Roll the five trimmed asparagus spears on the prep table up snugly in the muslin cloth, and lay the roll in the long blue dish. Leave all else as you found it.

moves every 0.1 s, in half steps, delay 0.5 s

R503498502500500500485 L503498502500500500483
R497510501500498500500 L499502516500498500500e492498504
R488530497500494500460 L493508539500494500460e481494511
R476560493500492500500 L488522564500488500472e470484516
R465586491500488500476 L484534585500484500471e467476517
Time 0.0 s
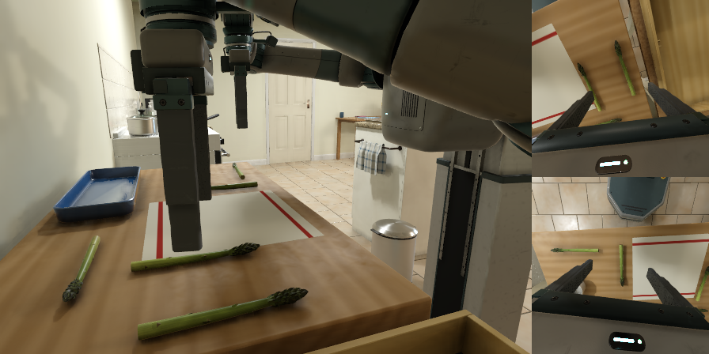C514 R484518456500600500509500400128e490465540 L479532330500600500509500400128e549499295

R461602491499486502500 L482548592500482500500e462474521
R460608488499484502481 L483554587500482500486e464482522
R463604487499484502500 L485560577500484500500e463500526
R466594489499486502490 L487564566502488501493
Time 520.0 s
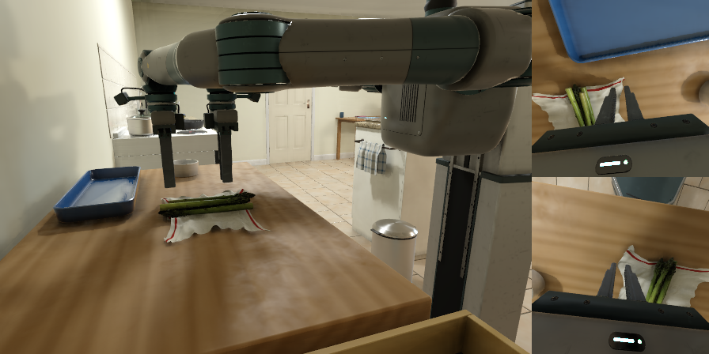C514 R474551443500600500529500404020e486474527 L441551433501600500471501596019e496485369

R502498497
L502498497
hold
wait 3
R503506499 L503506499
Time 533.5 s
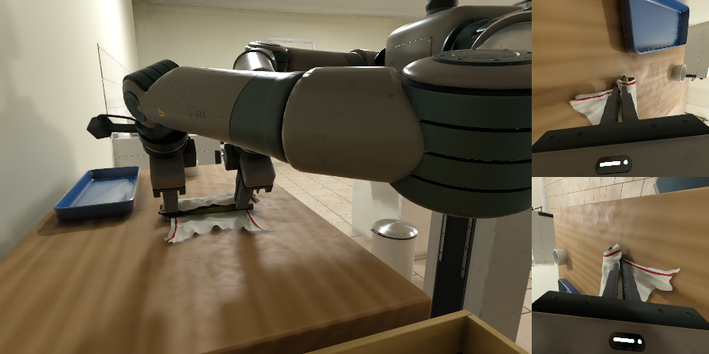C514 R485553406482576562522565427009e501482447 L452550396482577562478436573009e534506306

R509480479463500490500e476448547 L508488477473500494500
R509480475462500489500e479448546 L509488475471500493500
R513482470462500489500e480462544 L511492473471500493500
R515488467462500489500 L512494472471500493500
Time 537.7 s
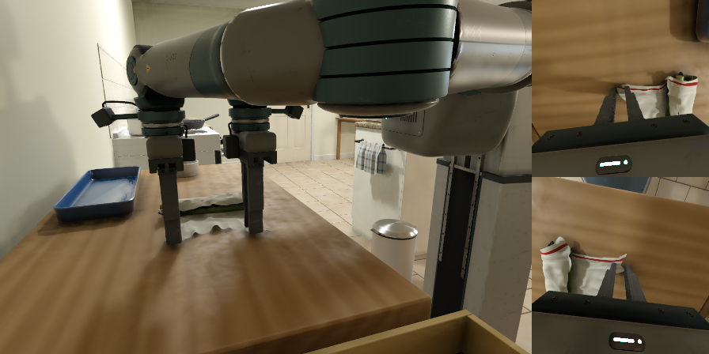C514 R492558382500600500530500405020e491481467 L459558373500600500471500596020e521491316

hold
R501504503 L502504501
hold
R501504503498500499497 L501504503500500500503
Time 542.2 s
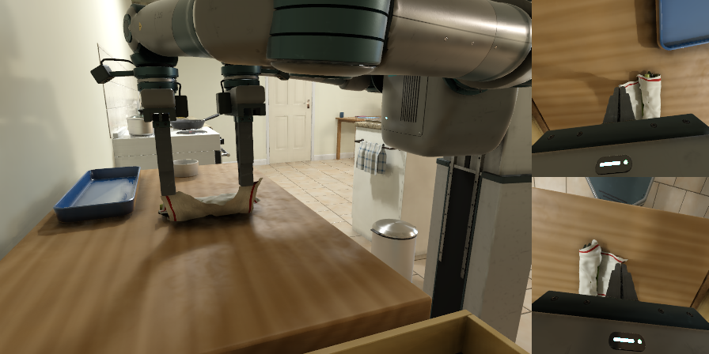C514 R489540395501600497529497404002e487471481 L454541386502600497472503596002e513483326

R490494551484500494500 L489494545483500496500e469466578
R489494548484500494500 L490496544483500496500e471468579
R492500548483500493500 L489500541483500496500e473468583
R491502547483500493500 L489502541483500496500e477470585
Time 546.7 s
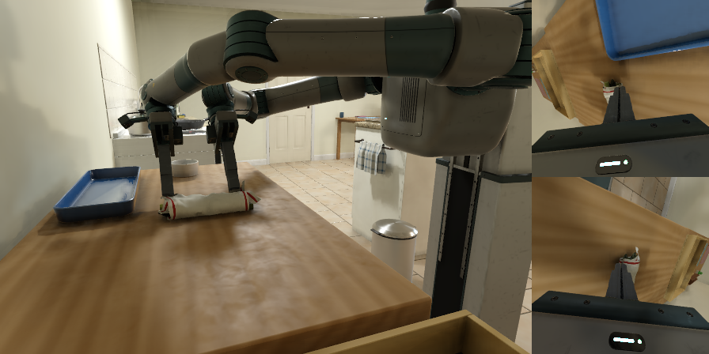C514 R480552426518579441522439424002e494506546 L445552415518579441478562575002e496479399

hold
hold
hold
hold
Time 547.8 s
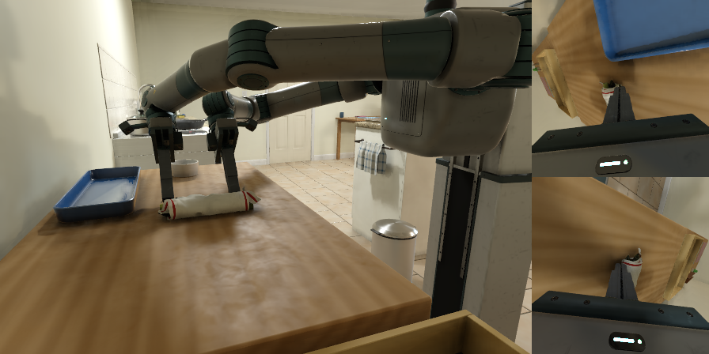C514 R481555426519576438521435427002e495510547 L445554414519576438478565573002e496482402

R502500501500500500492 L503508499500500500494
R501500503 L503506502
L503504502
R502500501 L502502501
hold
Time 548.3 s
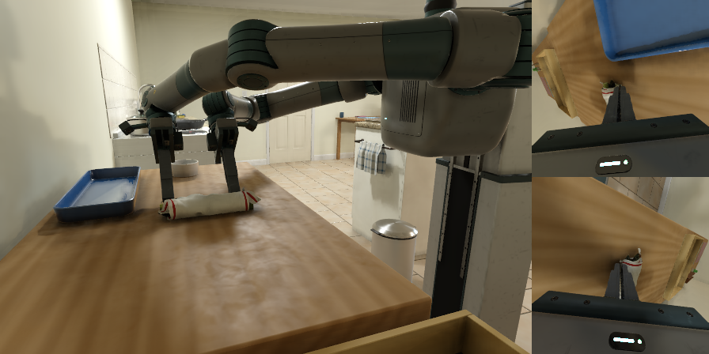C514 R481555426519576438521435427017e495510547 L445554414519576438478565573015e496482402

R503498499
R503498499502500501500e498492499
R499494504506500502500 L502496504506500502500
R499490509509500504500 L502492508509500504500
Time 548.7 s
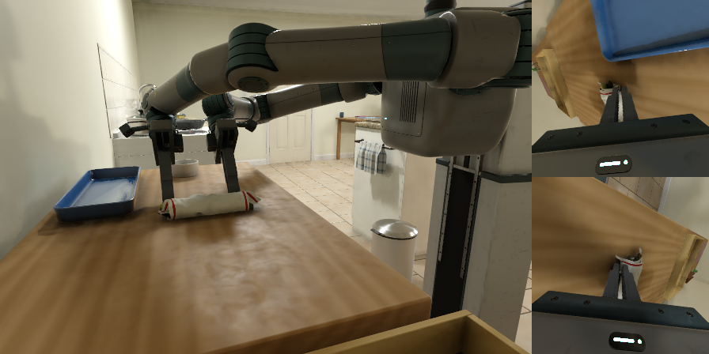C514 R480556426519576438521435427008e496510548 L445555415519576438478565573009e496483403

R498486511512500503500 L501486510514500504500
R499482509516500506504 L500480507516500506503
R500472507523500506500 L501472506523500506500
R500462507531498508500 L501464506529500507505e497458433
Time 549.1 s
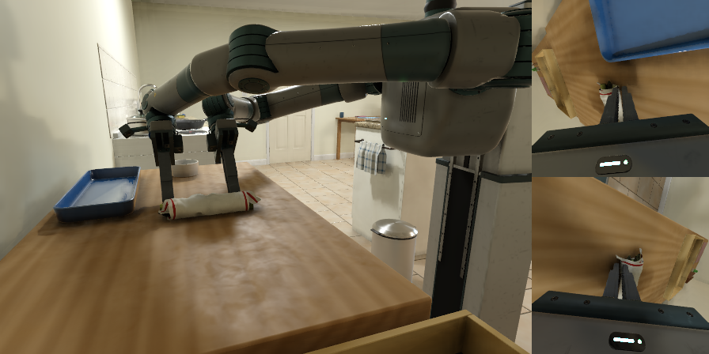C514 R480556426519576438521435427008e496510548 L445555415519576438478565573009e496483403

R501458506535498509500 L503460502535500509500e498450417
R502462504537500510518 L504462501537500510522e501458409
R503470499534500511500 L507472500534500511500
R505482496529500510517 L508480496531500508516
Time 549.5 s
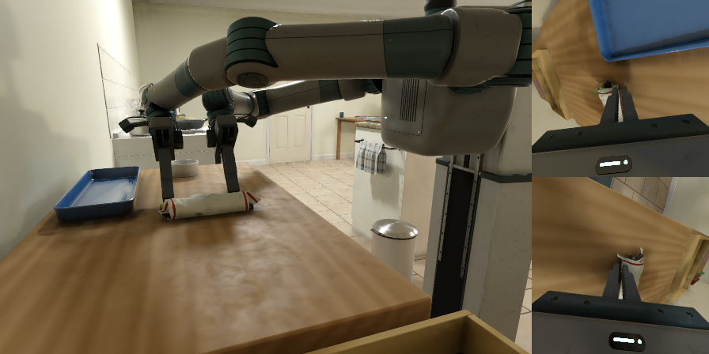C514 R480554428517580443523441423012e494505547 L445554416517580443477560577009e496480399

R507490490528500509500 L508490491527500506500
R507492486526500508516 L510492485527498506516
R507492478526500508500 L512494479526498508500
R509492472526500508517 L513494473526500508517
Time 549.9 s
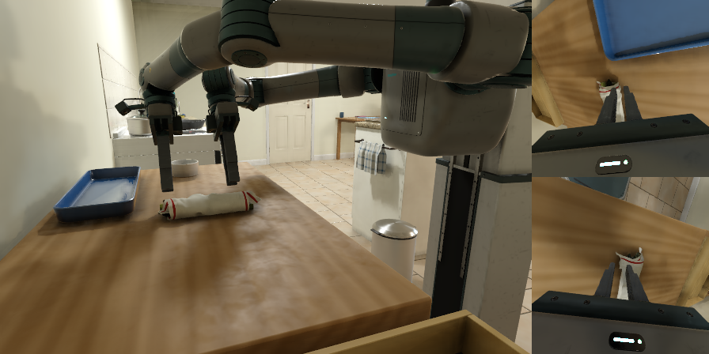C514 R480548429513590459526457414030e489494539 L444548417513590458475544586031e495472386

R513494466526500508500 L517496468524500507500
R515496460524500507516 L519496465526500505516
R517496456524500507500 L519498460526500505500
R517498456524500507500 L521498458524500507500e533508407
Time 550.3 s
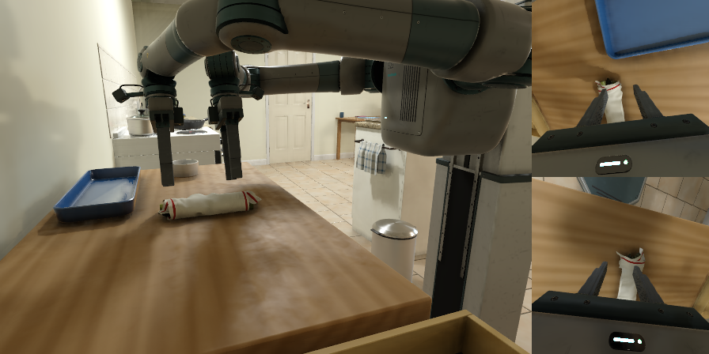C514 R480546428508596474527473408063e486485529 L445546416508596474473527592063e497469371

R514496468 L516498469517500504500e526504436
R508498484509500504500 Le513504470
hold
R501498503 L502498504
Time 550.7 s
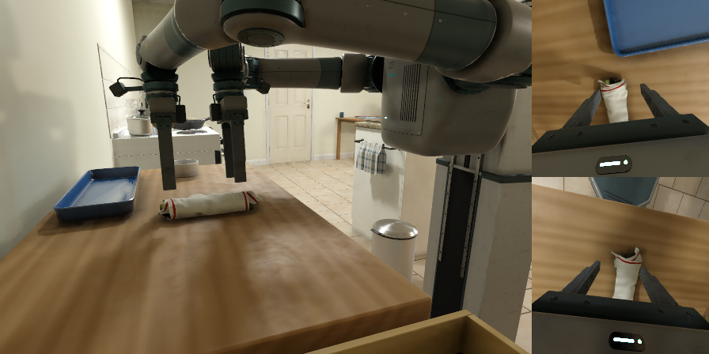C514 R482545423504599489528488405096e484479515 L448545411503599488472512595096e500470355

L501498503500500500500
L503498499
hold
hold
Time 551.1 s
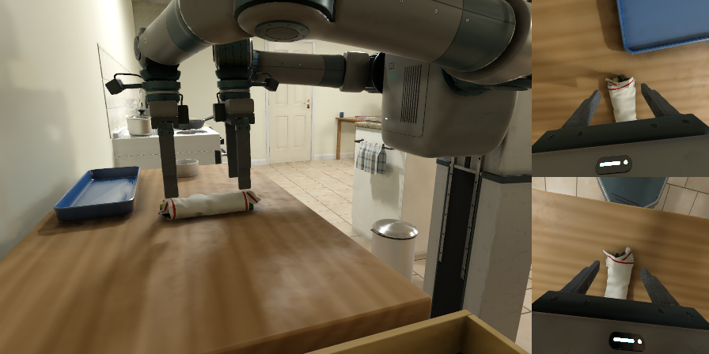C514 R484545416501600500528500404096e484476502 L450545405500600499472501596096e505471342

hold
hold
R501498506 L501498506
L500498507
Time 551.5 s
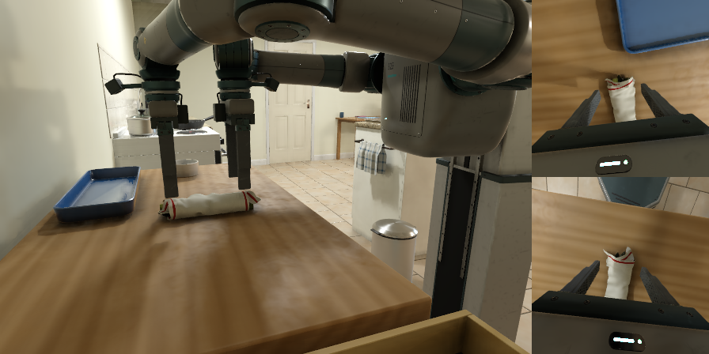C514 R484545417500600500528500404096e484475501 L450545406501600500472501596096e505471342

hold
L501498503
hold
hold
R517498507500500500491 L490500493500500500491
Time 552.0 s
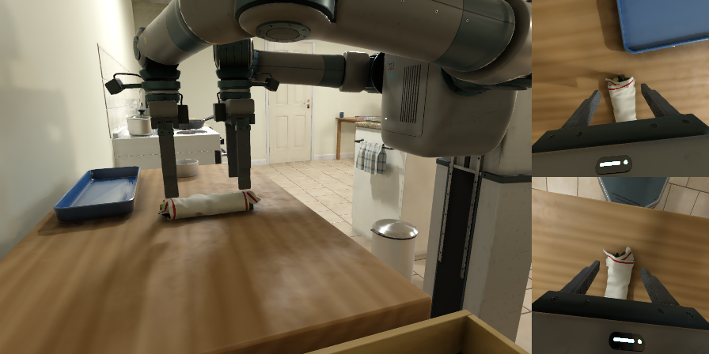C514 R484545417500600500529500404096e484475501 L450545406500600500472500596096e505471342

R533500512 L478500490
R542502516500500500491 L470502487500500500491
R542502516e499498512 L468504486
R540504515500500500491e499500512 L470506487500500500491
R539506514e499500512 L472506488
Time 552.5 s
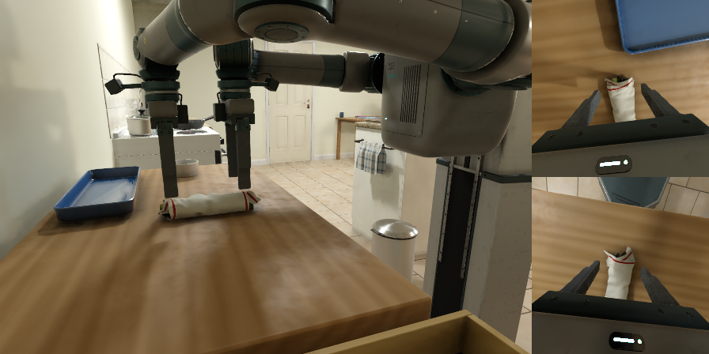C514 R484545417500600500529500404096e484475502 L450545406500600500472500596096e505471342

R535510512500500500491 L473514489499500502491
R531514511 L473520489
R528520509500500500491 L478532493499500502491
R522526507 L484538494
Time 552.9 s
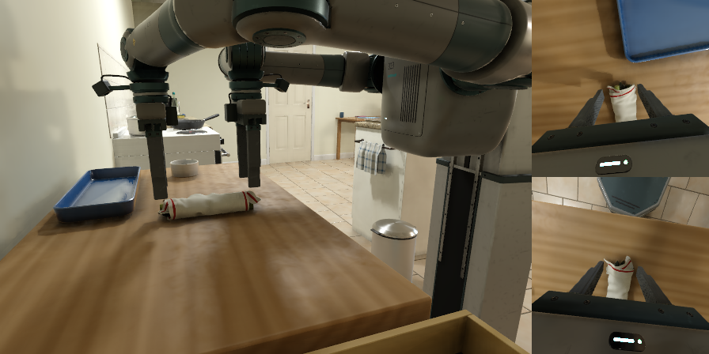C514 R490545419500600500529500404069e484475503 L445546404501600500472500596070e504472343

R514526504498500499491 L491538499500500500491
R509524504 L497534501
R505522503500500500491 L502532501502500501491
R502520501 L503528502
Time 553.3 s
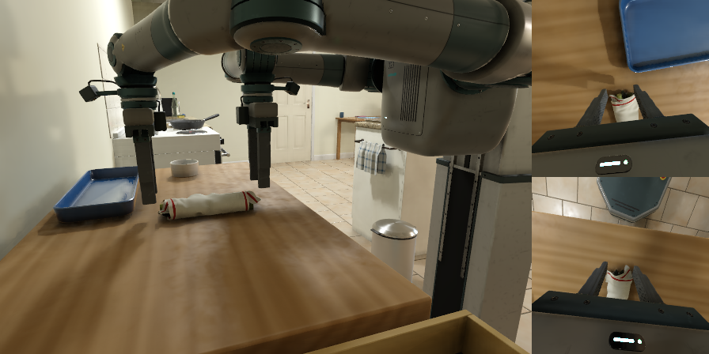C514 R496547421500600500528500404051e484475505 L440549402501600500472501596052e503474346

R500514500500500500491 L504518501499500502491
hold
R502502501500500500491 L502502501499500502491
hold
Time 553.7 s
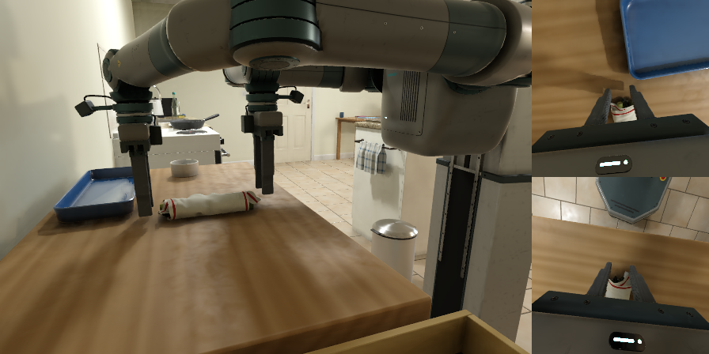C514 R498552422500600500528500404033e483478505 L438556401501600500472501596034e502478347

R503498502500500500493 L502498501500500500493
hold
R502498501500500500497 L503498502500500500496
hold
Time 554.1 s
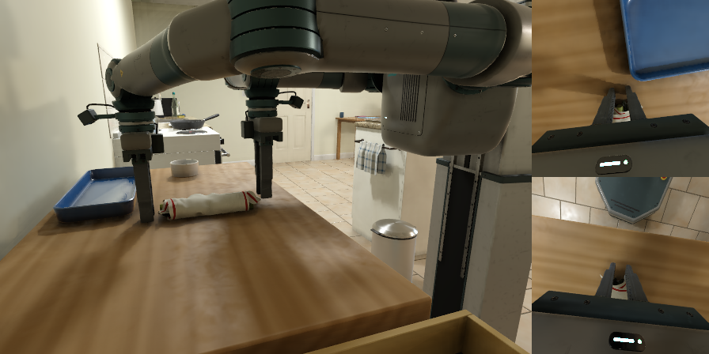C514 R497554422500600500528500404015e483480505 L438559401500600500472501596016e502480347

R502498501
R502498501
R497498501 L506496502
R494498498 L509494501
